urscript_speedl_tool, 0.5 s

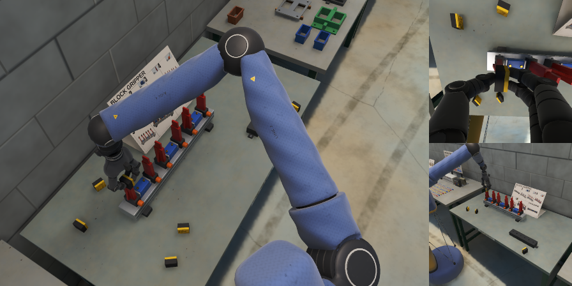R -316 1144 636, 1 100 2, 49 -2 87, 19, tips 0 -20 176, 15 22 177, -15 22 177. Base. Camera 1379, 0 82 57, 100 0 0

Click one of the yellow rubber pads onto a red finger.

speedl(in_tool([0.000, 0.001, -0.002, 0.00, 0.00, 0.00]), a=5)
rq_move(247)
set_thumb([0.000, -0.025, 0.015])
set_index([0.000, 0.022, 0.011])
set_middle([0.000, 0.022, 0.012])
set_base([0.000, 0.000, 0.000])
